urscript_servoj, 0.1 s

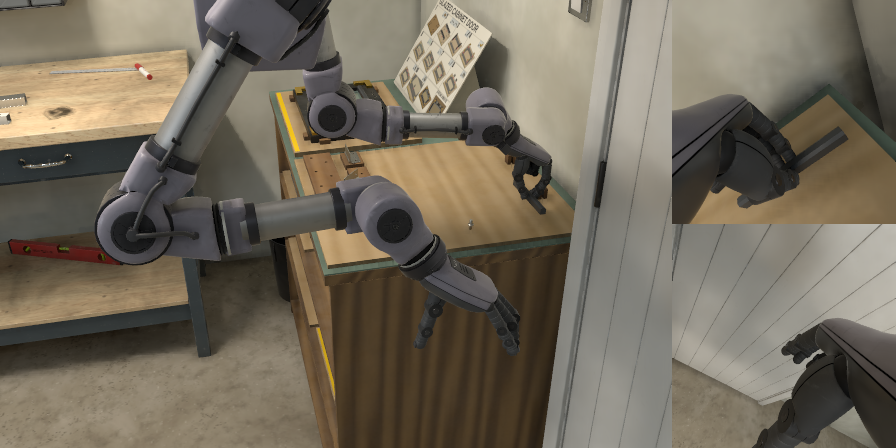R joints -42 14 136 0 -58 8, 257 -318 173, -1 -10 -100, 100 5 -2, 96, tips 15 -12 123, 26 105 124, 5 106 125, -16 106 122, -40 102 103. L joints 2 1 84 -7 -50 13, 495 295 62, 0 0 -100, -98 -17 0, 7, tips 15 -36 124, 21 -57 125, 5 -57 125, -12 -41 57, -27 -39 53. Torso joints 678. Base. Camera 105 -1136 843, -2 86 -51, 100 -1 -4
servoj([-0.7349, 0.2487, 2.3745, 0.0020, -1.0106, 0.1463]) # right
rq_move(0) # right
set_thumb([0.015, -0.012, 0.123]) # right
set_index([0.026, 0.105, 0.124]) # right
set_middle([0.005, 0.106, 0.125]) # right
set_ring([-0.016, 0.106, 0.122]) # right
set_little([-0.040, 0.102, 0.103]) # right
servoj([0.0350, 0.0151, 1.4719, -0.1250, -0.8712, 0.2259]) # left
rq_move(238) # left
set_thumb([0.015, -0.036, 0.124]) # left
set_index([0.021, -0.057, 0.125]) # left
set_middle([0.005, -0.057, 0.125]) # left
set_ring([-0.012, -0.041, 0.057]) # left
set_little([-0.027, -0.039, 0.053]) # left
set_torso([0.678])
set_base([0.000, 0.000, 0.0000])

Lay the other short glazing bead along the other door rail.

servoj([0.0329, 0.0141, 1.4926, -0.1224, -0.8925, 0.2218]) # left
rq_move(255) # left
set_thumb([0.018, -0.057, 0.116]) # left
set_index([0.020, -0.046, 0.121]) # left
set_middle([0.005, -0.048, 0.121]) # left
set_ring([-0.011, -0.041, 0.057]) # left
set_little([-0.027, -0.040, 0.051]) # left
